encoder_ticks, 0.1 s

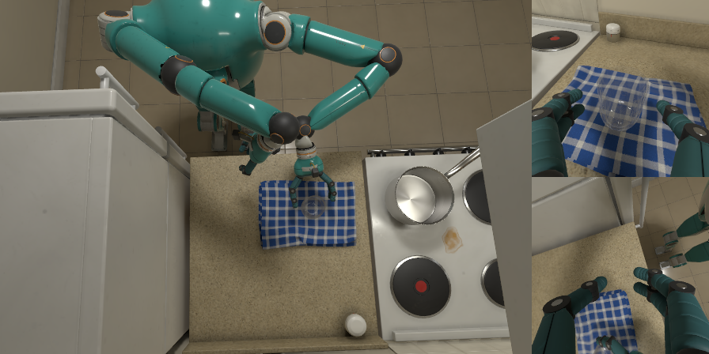R joints 147 -5 -104 28 -55 115 69, 445 125 214, 5 -44 -90, -97 20 -16, 36, tips 0 -27 145, 12 26 147, -12 26 147. L joints 71 91 -59 132 -152 67 0, 554 330 80, 84 14 -52, 17 -98 1, 101, tips 0 60 146, 12 -59 146, -12 -59 147. Torso joints 442. Camera 684 184 1152, -19 0 -98, 4 100 -1
3715,1985,865,2362,1417,3359,2834,36,0,-27,145,12,26,147,-12,26,147,2852,3085,1375,3555,313,2811,2048,101,0,60,146,12,-59,146,-12,-59,147,442

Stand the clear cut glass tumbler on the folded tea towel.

3715,1985,865,2362,1417,3359,2834,36,0,-27,145,12,26,147,-12,26,147,2879,3129,1401,3599,386,2830,2032,102,0,60,146,12,-60,147,-12,-58,147,442
